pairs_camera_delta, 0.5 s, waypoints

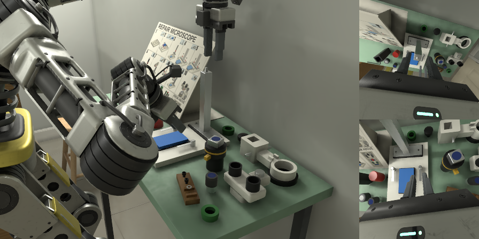R -6 16 842, 49 53 69, 62 34 -70, 17. L 90 -176 878, 1 90 44, 48 39 -79, 40. Base. Camera 484, -1 -90 -44

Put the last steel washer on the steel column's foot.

R: position x=+24 y=+93 z=-118 rotation rx=-0.2 ry=-9.2 rz=-4.4 grip=-1 | L: position x=+0 y=+0 z=+0 | base forward=+0 left=+0 turn_left=+0.0
